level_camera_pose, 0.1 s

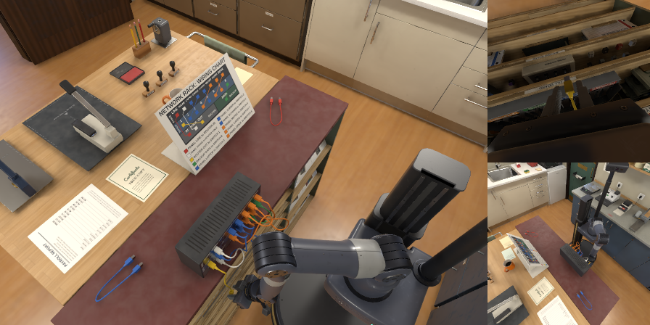R -33 1325 330, -54 82 18, -46 -11 -88, 31. Base. Camera 2005, 0 82 58, 100 0 0
R492831333446582518454489412031 B500500500

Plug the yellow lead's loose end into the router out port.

R491832333
